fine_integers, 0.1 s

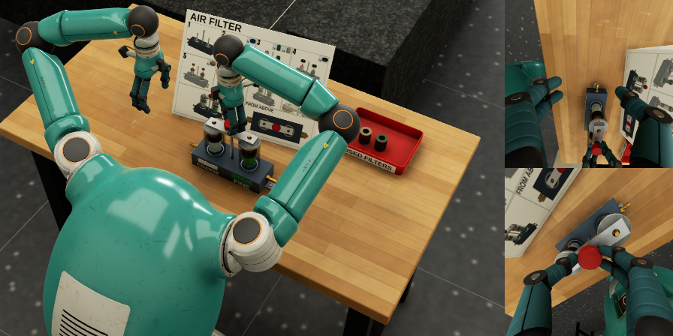R 396 9 1022, 0 0 -100, -57 -82 0, 29, tips 0 -23 146, 12 23 148, -12 23 147. L 359 213 1047, 0 -1 -100, 100 0 0, 79, tips 0 49 145, 12 -47 146, -12 -47 146. Base. Camera -653 -660 2337, 55 32 -77, 50 -86 0
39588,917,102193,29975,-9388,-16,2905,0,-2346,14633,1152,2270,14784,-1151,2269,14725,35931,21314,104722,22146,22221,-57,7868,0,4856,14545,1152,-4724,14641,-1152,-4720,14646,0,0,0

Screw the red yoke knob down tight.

39629,947,102140,29267,-11397,-12,1260,0,-263,13622,1152,575,14023,-1151,833,14058,35939,21323,104738,22141,22220,-59,7843,0,4888,14557,1152,-4673,14651,-1151,-4711,14653,8,2,1
